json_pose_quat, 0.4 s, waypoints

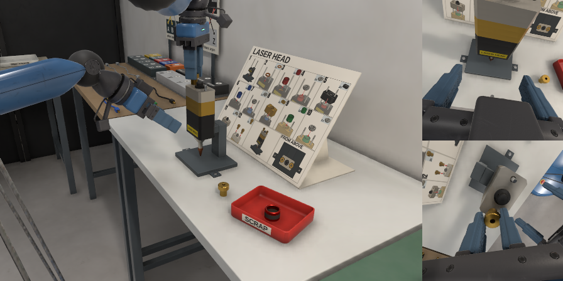R 553 215 241, 0 0 -100, -87 -50 0, 25. L 454 200 144, 76 -13 -64, -17 -98 0, 94. Base. Camera 15 -511 453, 58 71 -40, 77 -63 0
{"right": {"position": [0.553, 0.215, 0.241], "rotation": [0.002, 0.865, -0.502, -0.001], "gripper": 0.025}, "left": {"position": [0.454, 0.200, 0.144], "rotation": [0.037, 0.902, -0.079, 0.423], "gripper": 0.094}, "base": [0.000, 0.000, 0.000]}

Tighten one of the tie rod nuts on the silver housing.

{"right": {"position": [0.554, 0.215, 0.240], "rotation": [0.001, 0.538, -0.843, -0.002], "gripper": 0.016}, "left": {"position": [0.454, 0.200, 0.143]}}
